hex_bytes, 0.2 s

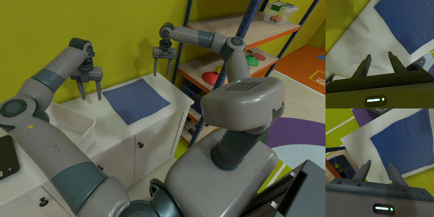R 64 575 887, 0 100 0, -99 0 -11, 66. L -286 597 646, 0 100 0, 100 0 10, 65. Camera 739, 9 70 71, 99 -13 0

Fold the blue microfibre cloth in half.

7B88559088017F8A7D9628E09088D07F77FAA989A1
